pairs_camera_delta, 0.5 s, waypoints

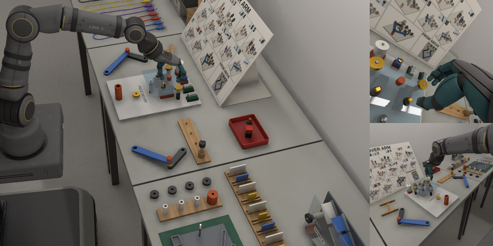R -47 -148 1612, -3 70 71, 100 4 0, 38, tips 13 14 105, 18 64 105, 3 64 105. Camera 1134, 4 -71 -71

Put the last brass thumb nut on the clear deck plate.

position x=-40 y=-7 z=-3 rotation rx=+1.0 ry=-27.2 rz=-27.4 thumb thumb_x=+0 thumb_y=+0 thumb_z=+0 index index_x=+0 index_y=+0 index_z=+0 middle middle_x=+0 middle_y=+0 middle_z=+0
